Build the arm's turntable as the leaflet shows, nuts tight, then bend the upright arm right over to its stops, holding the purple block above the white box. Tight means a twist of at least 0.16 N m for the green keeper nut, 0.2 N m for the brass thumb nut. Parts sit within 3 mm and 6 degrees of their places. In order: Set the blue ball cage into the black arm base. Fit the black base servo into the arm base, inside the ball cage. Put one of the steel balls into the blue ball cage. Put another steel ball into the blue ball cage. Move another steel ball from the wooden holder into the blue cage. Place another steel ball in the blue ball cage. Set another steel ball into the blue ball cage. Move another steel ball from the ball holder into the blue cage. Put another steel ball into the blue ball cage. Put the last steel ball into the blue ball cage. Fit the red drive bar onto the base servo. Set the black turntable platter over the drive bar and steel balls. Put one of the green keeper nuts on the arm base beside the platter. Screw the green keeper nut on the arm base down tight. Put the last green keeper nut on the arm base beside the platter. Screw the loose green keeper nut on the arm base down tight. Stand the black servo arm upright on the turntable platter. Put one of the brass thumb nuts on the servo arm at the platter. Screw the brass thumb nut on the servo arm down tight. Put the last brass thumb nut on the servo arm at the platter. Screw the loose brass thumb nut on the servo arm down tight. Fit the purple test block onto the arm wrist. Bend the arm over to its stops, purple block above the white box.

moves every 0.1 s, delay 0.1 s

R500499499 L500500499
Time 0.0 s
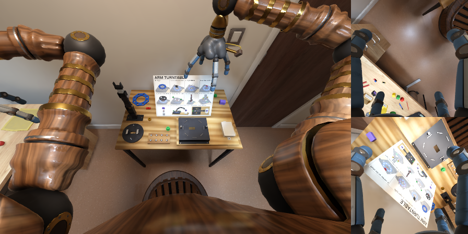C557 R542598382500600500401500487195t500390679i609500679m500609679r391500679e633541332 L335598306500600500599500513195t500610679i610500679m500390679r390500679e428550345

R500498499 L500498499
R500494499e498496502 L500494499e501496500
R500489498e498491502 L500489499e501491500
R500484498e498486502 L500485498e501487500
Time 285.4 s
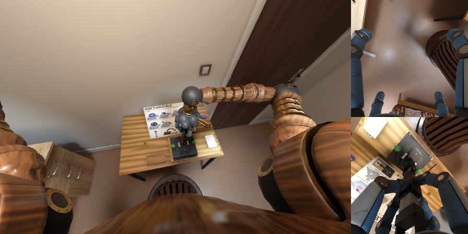C557 R517659332500600500401500483013t500484678i528500678m500517679r471500677e621596339 L336642200500600500519500598195t500610679i610500679m500390679r390500679e350567302

R500500499
R501499499
hold
hold
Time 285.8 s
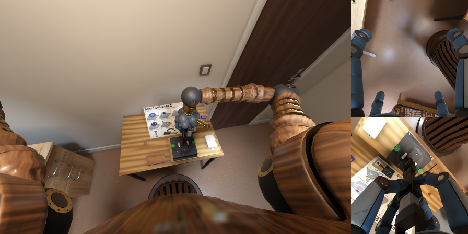C557 R517660332500600500401500484013t500484678i528500678m500517679r471500677e621596339 L336642200500600500519500598195t500610679i610500679m500390679r390500679e350567301

hold
R501500499
R501501499
R501502499
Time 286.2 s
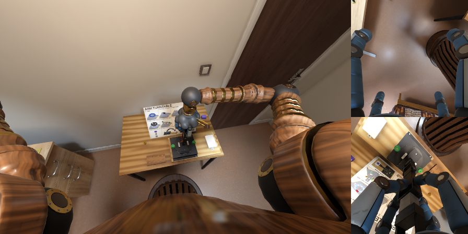C557 R517660332500600500401500484013t500484678i528500678m500517679r471500677e621597339 L336642200500600500519500598195t500610679i610500679m500390679r390500679e350567302

R501503499
R502504499
R502503499
R501503499
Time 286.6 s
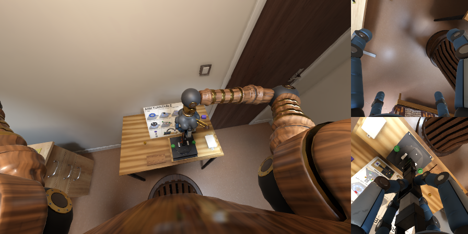C557 R517662332500600500401500484013t500484678i528500678m500517679r471500677e621598338 L336642200500600500519500598195t500610679i610500679m500390679r390500679e350567302

R501503498
R501503498
R502503499
R502504500t500525483r534498480
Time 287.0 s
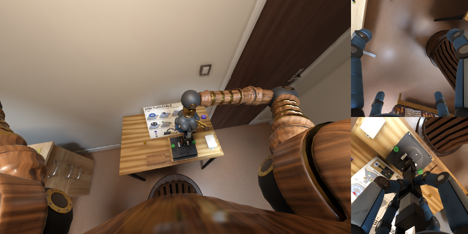C557 R517664332500600500401500484013t500484678i528500678m500517679r471500677e621599338 L336642200500600500519500598195t500610679i610500679m500390679r390500679e350567302

R501503499
R501501499
hold
hold
R501501499t500513493i481499491m500479487r518499492
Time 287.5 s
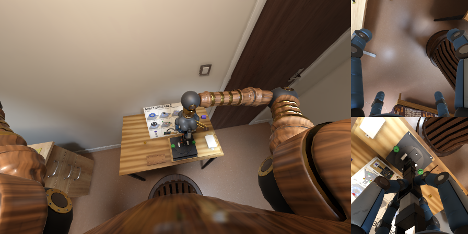C557 R517665332500600500401500484016t500483679i529500678m500518679r470500678e621599338 L336642201500600500519500598195t500610679i610500679m500390679r390500679e350567302

Rt500501500i499500500m500499500r501500500
Rt500499500i501500500m500501500r499500500
Rt500499500i501500500m500501500r499500500
Rt500498499i501500499m500501499r499500499
Rt500498499i502500499m500502499r498500499
Rt500486499i509500500m500514499r491500500
Rt500481500i516500501m500519500r485500501
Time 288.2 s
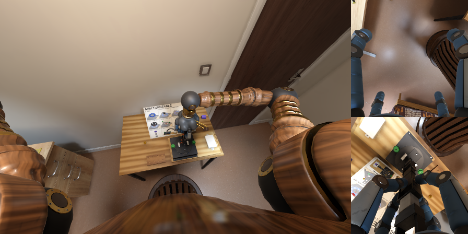C557 R517666332500600500401500484019t500480678i531500678m500519679r468500677e621599338 L336642200500600500519500598195t500610679i610500679m500390679r390500679e350567302

Rt500481500i517500501m500520500r482500501
Rt500489501i510500501m500513501r489500501
Ri503500500r496500500
Ri498500500r502500500
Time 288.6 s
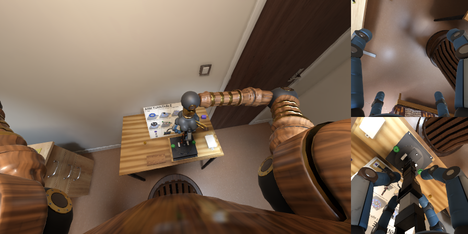C557 R517666332500600500401500484062t500459679i548500679m500541679r451500679e621600338 L336642200500600500519500598195t500610679i610500679m500390679r390500679e350567302

R502496499i497500500r503500500
R502491499i496500500r504500500
R501483499i496500500r504500500
R501475499r504500500
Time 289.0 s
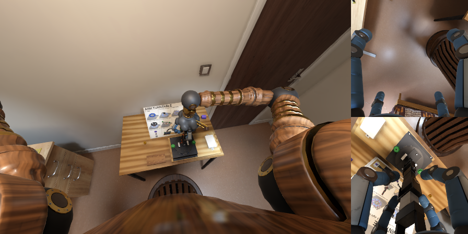C557 R517664332500600500401500484064t500458679i545500679m500542679r453500679e621599338 L336642200500600500519500598195t500610679i610500679m500390679r390500679e350567302

R501465499
R501454499e497474511
R501449499e496470512
R501452499e494471511
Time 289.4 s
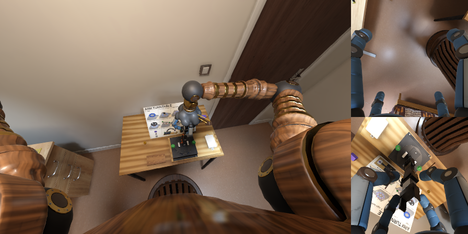C557 R517646332500600500401500484064t500458679i542500679m500542679r457500679e620587342 L336642200500600500519500598195t500610679i610500679m500390679r390500679e350567302

R500463505e496471509
R499476516e501467506
R498490527e499472504
R496503536e497490503
